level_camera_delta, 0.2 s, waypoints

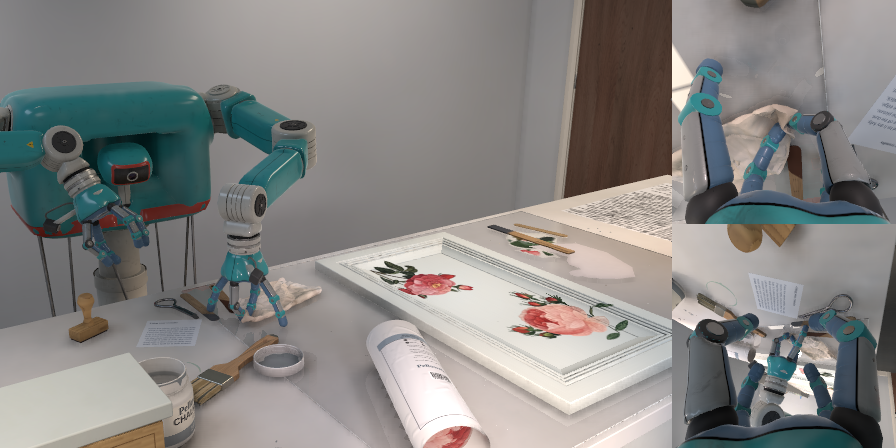R -376 428 1182, 54 82 -20, 53 -15 83, 70, tips 0 -42 123, 41 0 123, 0 42 123, -42 0 123. L -164 553 1182, -1 100 -2, -41 -2 -91, 0, tips 0 8 121, 78 0 121, 0 -5 120, -77 0 121. Camera 566, 0 30 95, 100 -1 0

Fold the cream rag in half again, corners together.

R500501500501499500499t500500500i500500500m500500500r500500500 L500497500500500500500t500496498i498500501m500504498r499500500
